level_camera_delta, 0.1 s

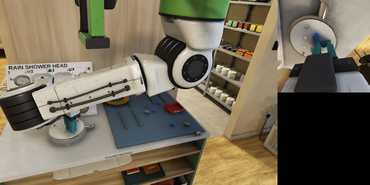R -275 562 665, 0 100 0, 81 0 -58, 25. Base. Camera 1463, 3 47 88, 100 -7 0

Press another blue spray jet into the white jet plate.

R500500500500500500499 B500500500
